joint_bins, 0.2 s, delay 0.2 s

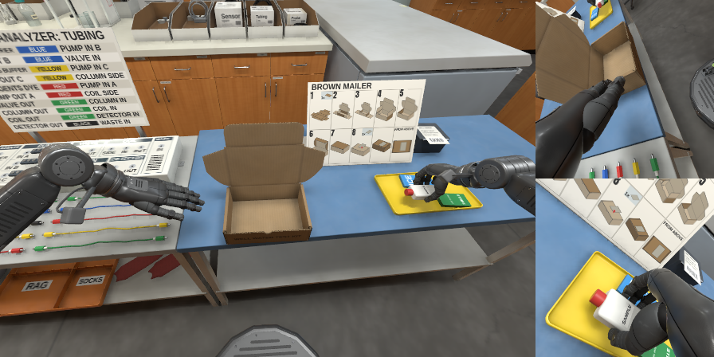R joints 38 74 -45 83 76 -43 4, 494 -518 862, 0 0 -100, 100 2 0, 41, tips 16 18 124, 21 74 125, 4 74 125, -13 73 122, -28 72 109. L joints 39 60 -35 112 89 -79 -37, 392 252 923, -3 9 -100, -27 96 9, 30, tips 55 -104 74, 26 -144 97, 4 -153 102, -18 -145 97, -39 -121 88. Torso joints 306. Base. Head -3 46. Camera 87 -5 1396, 67 -3 -74, -5 -100 0

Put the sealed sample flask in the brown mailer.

128 133 130 148 134 123 121 69 128 128 128 128 128 128 128 128 128 128 128 128 128 128 128 128 128 128 128 128 128 128 77 128 128 128 128 128 128 128 128 128 128 128 128 128 128 128 128 128 128 128 128 128
